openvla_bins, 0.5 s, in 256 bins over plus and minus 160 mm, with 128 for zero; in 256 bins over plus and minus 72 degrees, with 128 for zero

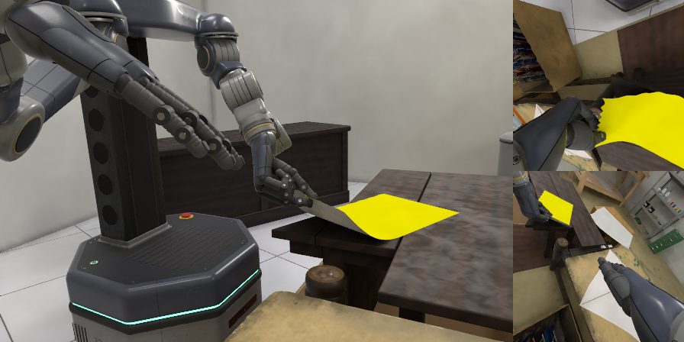R -126 2 340, -6 97 21, 99 4 10, 28, tips 56 104 74, 26 141 101, 5 153 102, -17 144 97, -40 123 85. L 91 49 685, 85 49 -19, 52 -83 20, 0, tips 14 -40 125, 16 -53 126, 6 -44 68, -10 -41 61, -21 -40 55. Camera 679, -5 -97 -22

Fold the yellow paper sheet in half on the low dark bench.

128 128 128 128 128 128 75 128 128 128 128 128 128 128 128 128 128 128 128 128 128 128 151 89 137 109 123 155 0 128 128 128 128 128 128 128 128 128 128 128 128 128 128 128
